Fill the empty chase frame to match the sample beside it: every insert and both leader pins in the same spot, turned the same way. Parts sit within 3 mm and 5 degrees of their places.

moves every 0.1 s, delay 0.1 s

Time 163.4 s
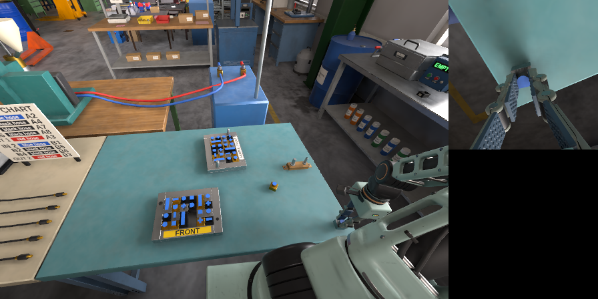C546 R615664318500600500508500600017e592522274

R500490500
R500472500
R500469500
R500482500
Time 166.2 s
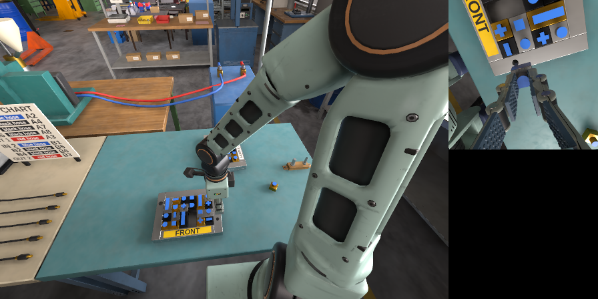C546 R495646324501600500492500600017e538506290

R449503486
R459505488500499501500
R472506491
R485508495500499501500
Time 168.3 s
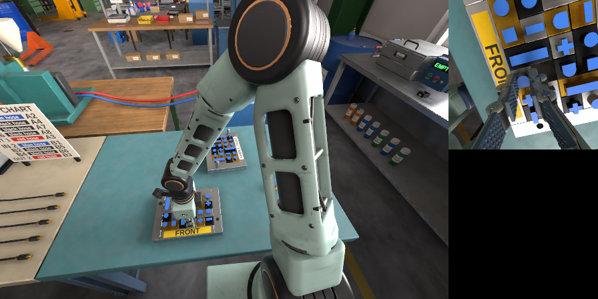C546 R473661317498600501489499599017e519516309

hold
R501502499499500500515
hold
R500501500
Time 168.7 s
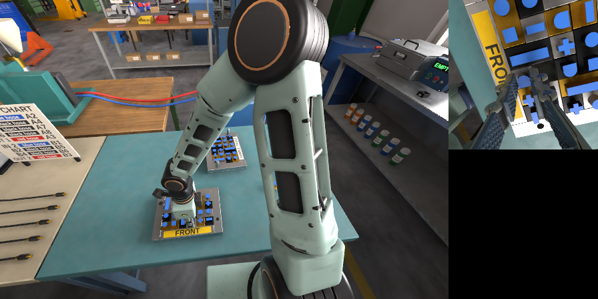C546 R473662317498600500489500599024e519517309

hold
R500494500
R500484500500500498500
R508479504500502498500
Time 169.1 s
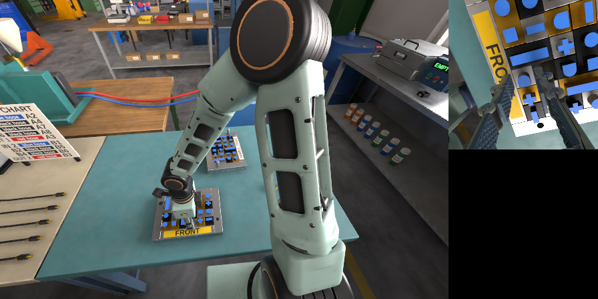C546 R473660317498600500489500599032e520516309

R522481512500505499500
R538487520500507500500
R548491526500510500500
R553493529500512500500
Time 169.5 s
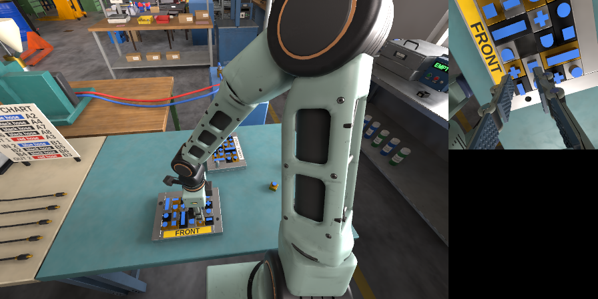C546 R484652323500600500497500600032e529511303

R556494530500512499500
R555496529500512499500
R554498529500512499500
R555499530500512499500
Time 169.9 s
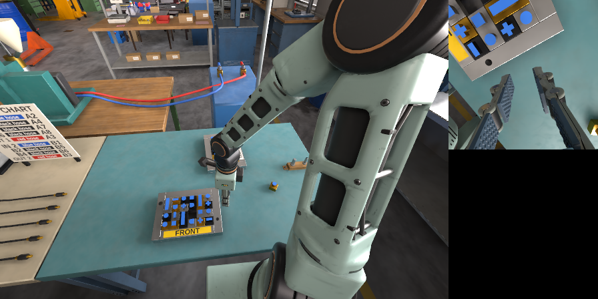C546 R508650336500600500516500599032e542509298

R556499530500512500500
R556500531500512499500e527507503
R556501531501512499500e527509506
R553503529501511499500
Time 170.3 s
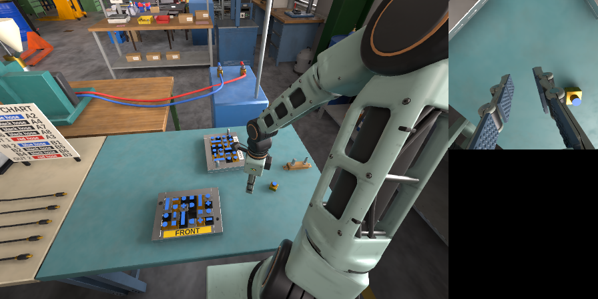C546 R533650350499600499533501594032e553511299

R550505527500511499500
R543507523500510499500
R533509518501507499500
R520510511501504499500
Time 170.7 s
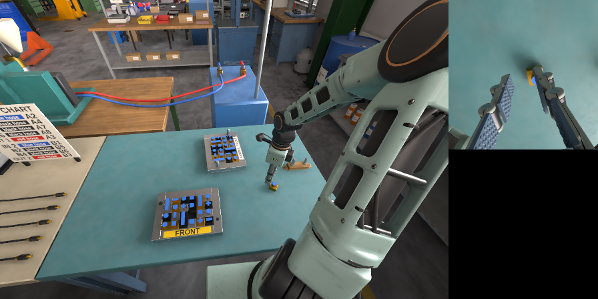C546 R553653360499600499547501588032e564517303

R507510505
R501508502
hold
hold
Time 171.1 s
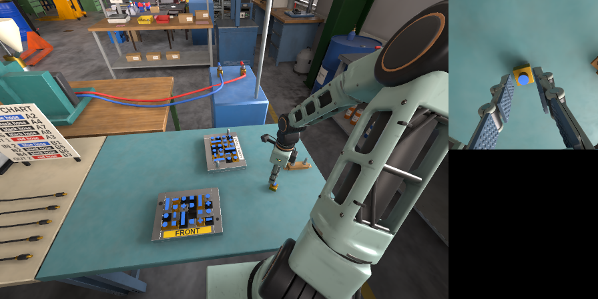C546 R557656362500600500549500587032e567520306

hold
R503509495
R507518492500501500500
R506519494
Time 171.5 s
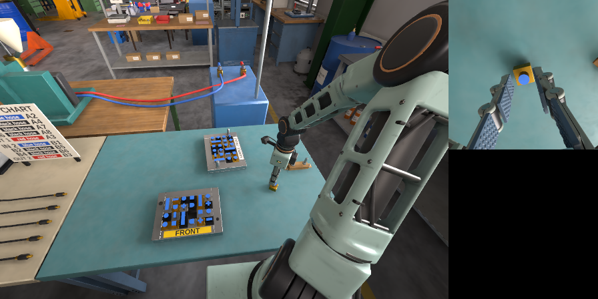C546 R558659361500600500549500587032e567520307

R503515497
hold
R500502500
hold
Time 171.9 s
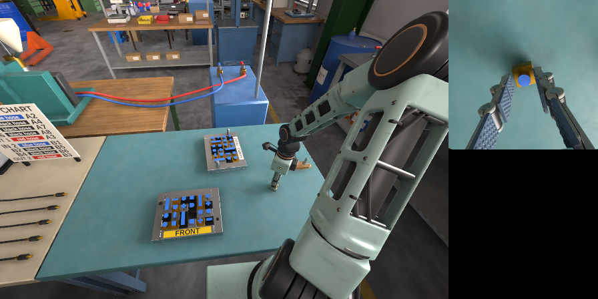C546 R559664360500600500550500587032e568523310

R500500500
R500500500500500500476
hold
hold
hold
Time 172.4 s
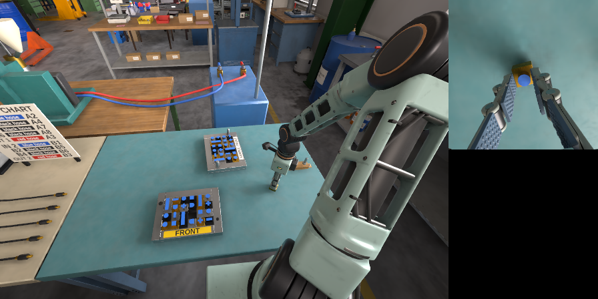C546 R559664360500600500550500587020e568523310

hold
hold
R500497500
R500482500
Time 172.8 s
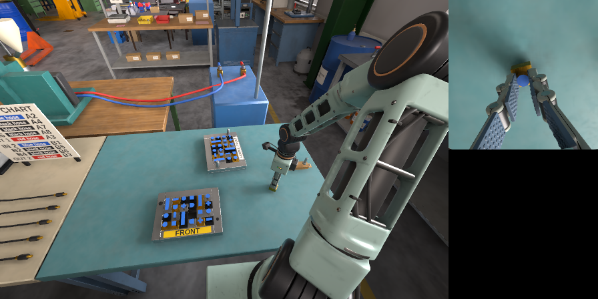C546 R559664360500600500550500587017e568523310

R500467500
R500473500
hold
hold
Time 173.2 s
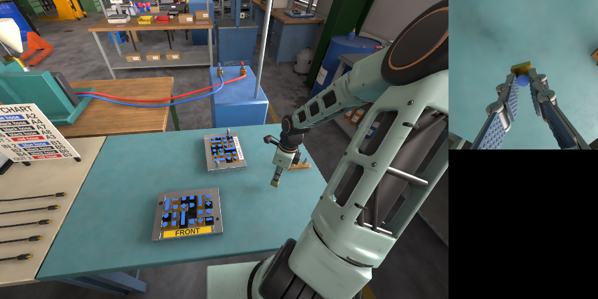C546 R559654360500600500550500587017e567518304

R500500500
R497498498
R485496493500505500500
R469494488500510500500
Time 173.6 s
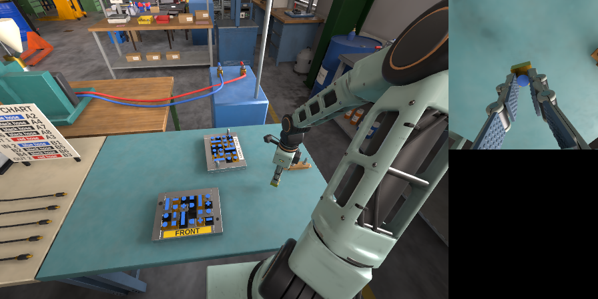C546 R558654360500600500550500587017e566518303

R455491482500514499500
R447490479500516499500
R444490477500517500500
R443491477500518501500
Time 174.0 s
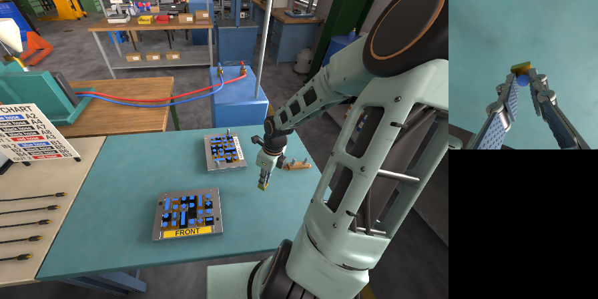C546 R541651353501600500566499575017e554512300

R445492478499518501500
R443493477499518501500
R442493477499518500500e476496493
R443494477500518500500e478498495
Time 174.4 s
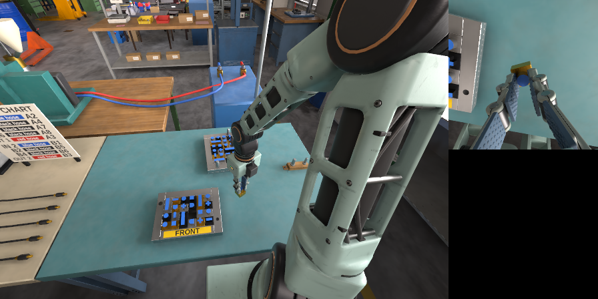C546 R516648343500600500583499555017e540508296

R444495478500518501500
R443497477500518501500
R445499479500517501500
R449501480500516501500
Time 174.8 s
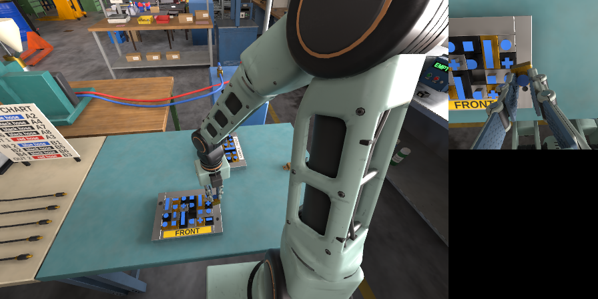C546 R491646333501600500595499531017e530507294

R460505485500512501500
R473507490500508501500
R486509495499505501500
R496509499
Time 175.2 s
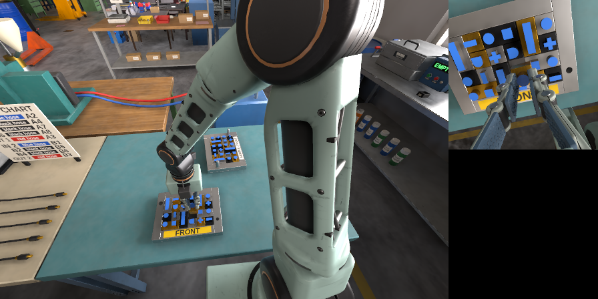C546 R474648326500600500599500513017e520509296

R500507500
R501503500
hold
R500500500
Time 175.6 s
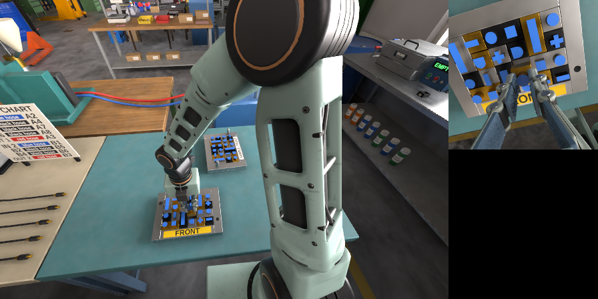C546 R472651325500600499599500511017e519511299

hold
hold
R500506500501500500500
R499513500502501500500
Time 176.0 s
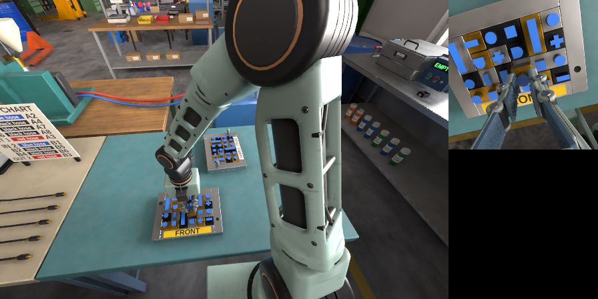C546 R472651325500600499599500511017e518511299

R499515500
R499512500
R500511500
R500511500
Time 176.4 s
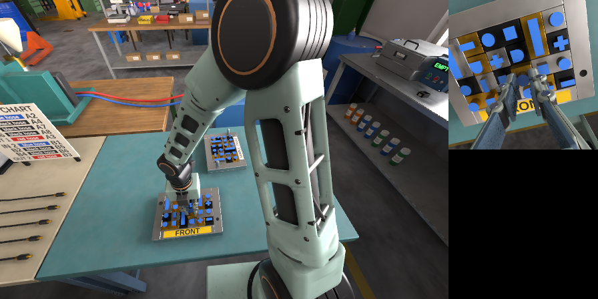C546 R472657325500600501599500510017e514514303

R500510499
R500507500
R500503500
hold
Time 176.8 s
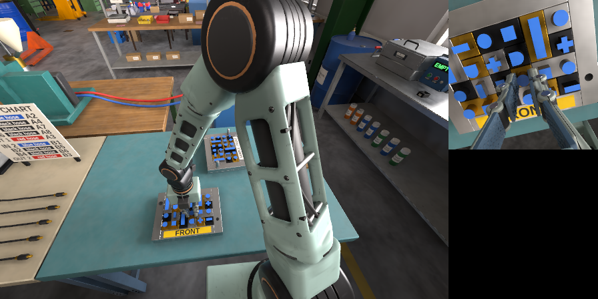C546 R472661325500600501599500510017e512516305

hold
R500501500500500500515
R500501500500500500504
R500496500
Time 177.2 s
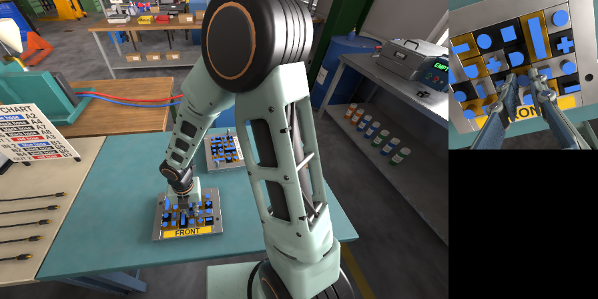C546 R472661325499600501599500510020e512515305

R500484500499500499500
R508479504
R521482512499500500500
R536486521
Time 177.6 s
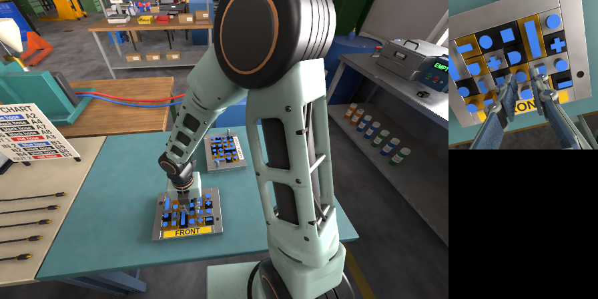C546 R475655327500600501599500510021e516513302

R545489527
R552491530500499500500e533496499
R552493530
R552493531
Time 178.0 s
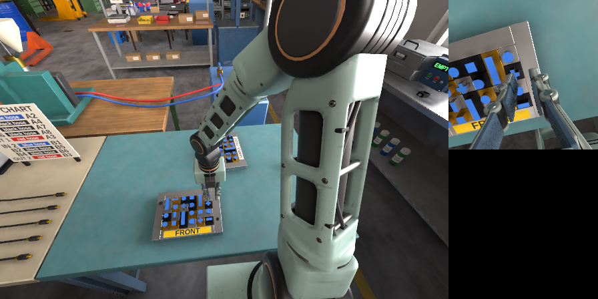C546 R494650338500600500599500511021e529510300

R553493532
R553494532
R553495532
R553496532500499500500
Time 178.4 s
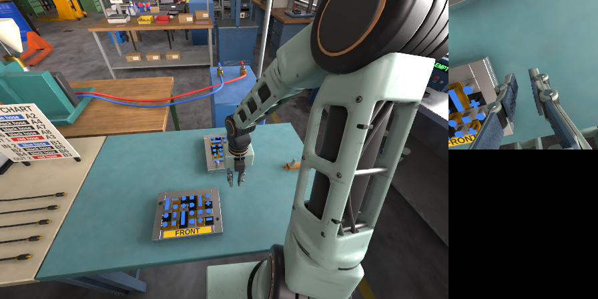C546 R517647352500600500599500511021e540510301

R552496531
R554497532
R553497531
R552498531
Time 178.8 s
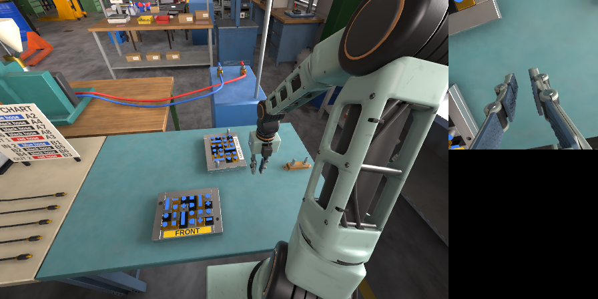C546 R541646366499600500599501512021e551514304

R552498532e526515512
R554499533501499499500e528518513
R552500531
R551501530
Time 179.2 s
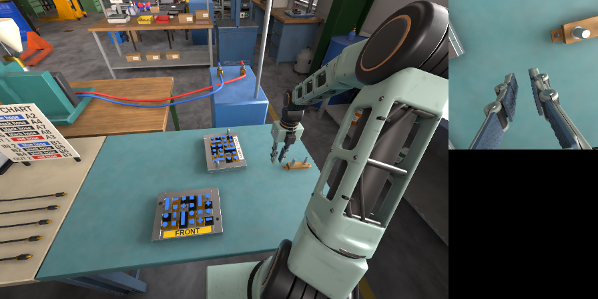C546 R566645381499600500599501513021e565522311

R549502530
R542504525
R531506518
R520508512
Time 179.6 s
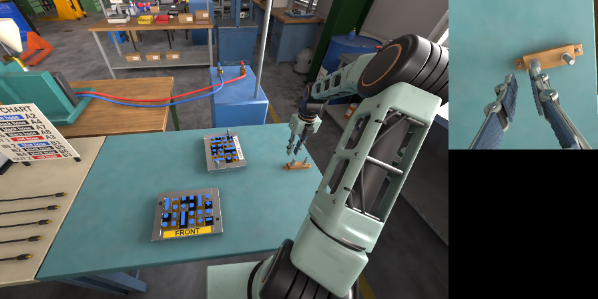C546 R583646391499600500599501513021e571530316

R508509506
R501507502
R499504500
hold
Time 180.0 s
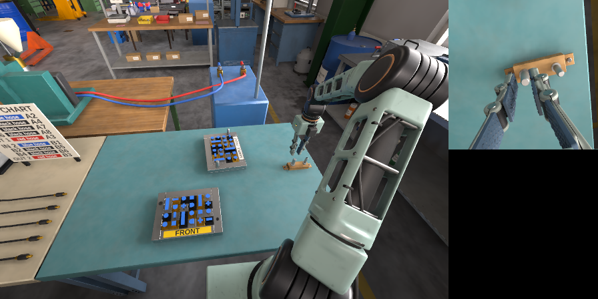C546 R587649394500600500599500513021e574534319

hold
hold
R500507494500499500509
R500515490
R501520492500500500500
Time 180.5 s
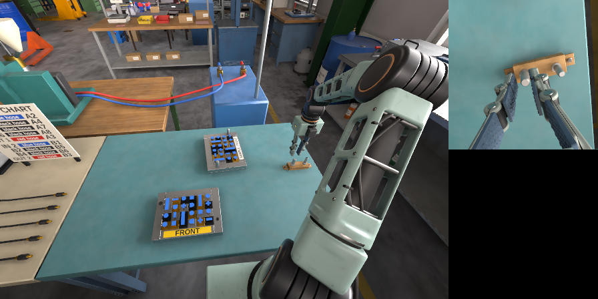C546 R587651393500600500599500514022e574534319

R500521496
R499513499
hold
hold
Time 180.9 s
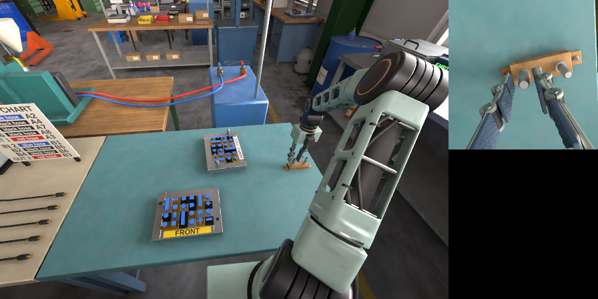C546 R587658390500600500599500514030e575536320

hold
R500500500500500500477
hold
hold
